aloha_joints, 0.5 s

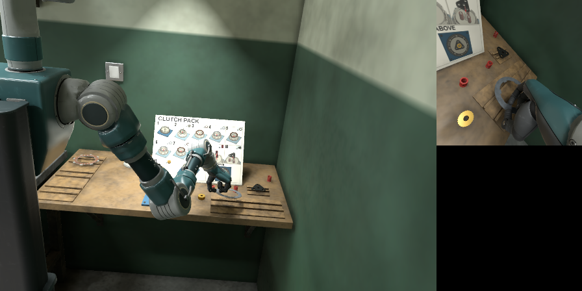R joints 9 29 10 86 -3 -85 64, 473 -484 56, -2 7 -100, 25 -97 -7, 3, tips 17 33 106, 18 59 109, 7 44 66, -10 42 59, -22 41 54. Torso joints 840. Base. Camera -722 -429 757, 92 -3 -38, 0 -100 9
[0.150, 0.499, 0.166, 1.505, -0.058, -1.491, 1.117, 0.03, 0.017, 0.033, 0.106, 0.018, 0.059, 0.109, 0.007, 0.044, 0.066, -0.010, 0.042, 0.059, -0.022, 0.041, 0.054, 0.840, 0.000, 0.000, 0.000]

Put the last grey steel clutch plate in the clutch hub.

[0.154, 0.503, 0.170, 1.515, -0.054, -1.505, 1.110, 0.00, 0.018, 0.036, 0.104, 0.019, 0.053, 0.106, 0.007, 0.043, 0.068, -0.011, 0.041, 0.060, -0.021, 0.040, 0.054, 0.840, 0.000, 0.000, 0.000]
